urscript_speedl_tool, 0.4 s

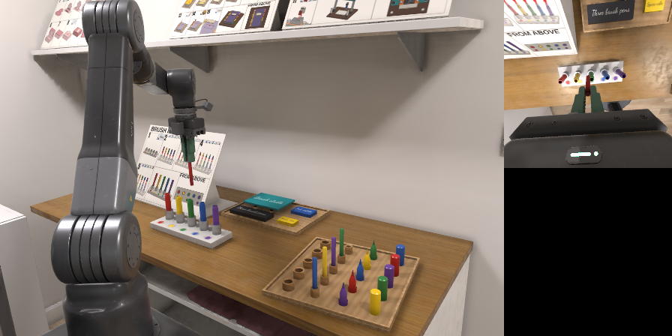R -202 296 1205, 0 100 -1, 78 0 -63, 9. Base. Camera 529, -1 27 96, 100 4 0

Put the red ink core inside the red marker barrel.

speedl(in_tool([-0.043, -0.178, 0.017, 0.00, 0.00, 0.00]), a=5)
rq_move(239)
set_base([0.000, 0.000, 0.000])
